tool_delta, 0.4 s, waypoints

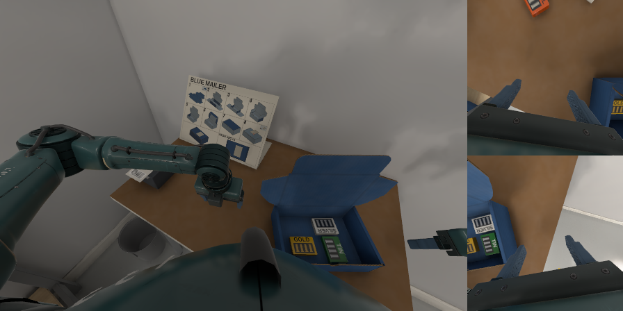R 482 453 143, 0 96 27, 100 0 0, 78. L -33 462 266, 3 99 17, 97 0 -23, 92. Base. Camera 574, 0 71 70, 100 0 0

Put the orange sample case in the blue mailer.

R500500500 L616460524491500552500 B500500500
